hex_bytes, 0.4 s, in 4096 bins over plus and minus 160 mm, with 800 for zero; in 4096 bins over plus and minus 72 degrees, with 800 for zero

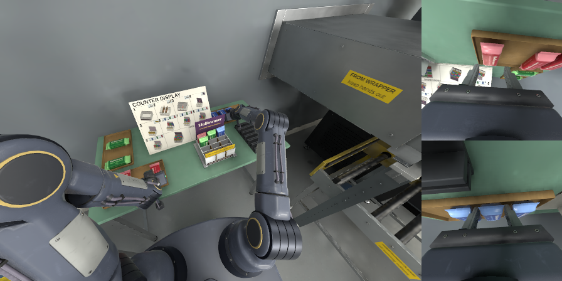R 114 650 788, -30 71 64, -91 0 -42, 56. L -265 600 309, -29 71 64, -91 0 -42, 56. Base. Camera 1533, 0 75 66, 100 0 0

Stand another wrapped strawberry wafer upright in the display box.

7E980A7F28008008009DC8008008008008008007D4800800800
